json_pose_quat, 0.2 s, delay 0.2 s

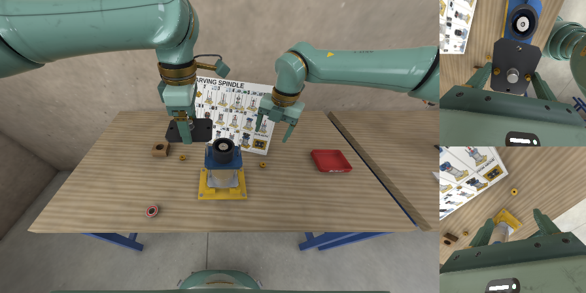R 526 -172 211, 0 0 -100, -54 -84 0, 84. L 454 78 300, 0 0 -100, -100 -1 0, 84. Base. Head 0 48. Camera 164 1 546, 67 0 -74, 0 -100 0
{"right": {"position": [0.526, -0.172, 0.211], "rotation": [0.002, -0.960, 0.282, 0.001], "gripper": 0.084}, "left": {"position": [0.454, 0.078, 0.300], "rotation": [0.002, 0.709, -0.705, 0.001], "gripper": 0.084}, "base": [0.000, 0.000, 0.000], "head": [0.001, 0.839]}

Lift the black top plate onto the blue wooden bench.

{"right": {"position": [0.507, -0.131, 0.290], "rotation": [-0.003, -0.874, 0.486, 0.003]}, "left": {"position": [0.455, 0.175, 0.286], "rotation": [0.000, 0.710, -0.704, -0.002], "gripper": 0.074}}
